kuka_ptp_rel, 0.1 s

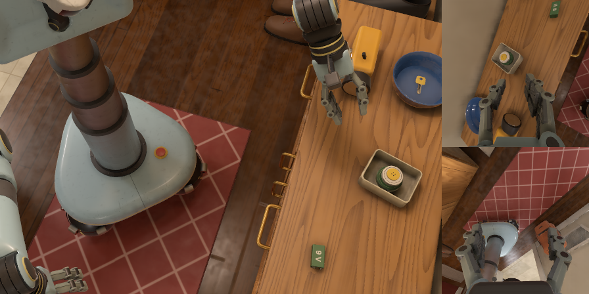R joints 30 0 87 0 -116 0, 512 -241 822, -2 0 -100, 0 -100 0, 104. L joints 4 61 123 -140 77 -2, 486 444 973, 61 14 -78, -37 -82 -44, 37. Torso joints 432. Camera 787 -3 1847, -37 19 -91, 46 89 0

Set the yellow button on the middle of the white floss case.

R: PTP_REL {A1 -0.11, A2 -0.02, A3 0.28, A4 -0.03, A5 -0.11, A6 -0.01}
L: PTP_REL {A1 -0.78, A2 0.95, A3 0.40, A4 0.01, A5 -0.98, A6 0.86}
